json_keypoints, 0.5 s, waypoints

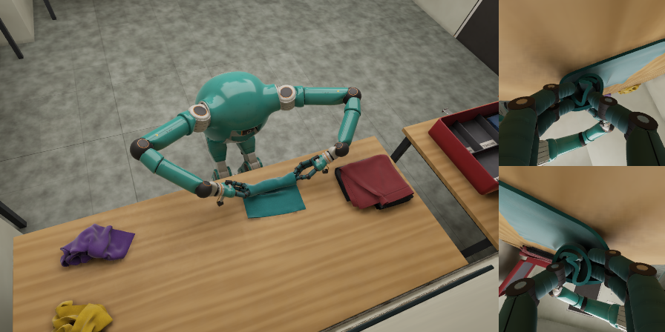R 475 -126 844, 0 84 -54, -90 -23 -36, 16, tips 0 -17 145, 12 16 146, -12 16 146. L 482 146 843, 0 -84 -55, 90 -24 37, 16, tips 0 17 146, 12 -16 147, -12 -16 146. Base. Camera 1103 -476 2130, -48 27 -83, 37 92 8
{"right": {"points": [475.0, -227.3, 909.4, 491.6, -122.3, 850.9, 459.3, -130.5, 838.0], "thumb": [0.0, -16.8, 145.4], "index": [11.5, 16.0, 146.5], "middle": [-11.5, 16.1, 146.3]}, "left": {"points": [481.9, 246.3, 909.0, 497.7, 141.6, 849.8, 465.7, 150.2, 836.8], "thumb": [0.0, 16.5, 145.5], "index": [11.5, -16.0, 146.8], "middle": [-11.5, -16.2, 146.4]}, "base": [0.0, 0.0, 0.000]}

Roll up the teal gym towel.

{"right": {"points": [475.3, -249.4, 927.3, 484.2, -146.7, 865.1, 467.5, -152.7, 856.0], "thumb": [0.0, -1.9, 139.3], "index": [11.5, 4.8, 142.4], "middle": [-11.5, 5.8, 142.4]}, "left": {"points": [482.6, 267.4, 927.8, 495.7, 163.2, 867.5, 468.1, 173.6, 852.5], "thumb": [0.0, 16.1, 145.5], "index": [11.5, -14.7, 146.8], "middle": [-11.5, -15.1, 146.9]}}
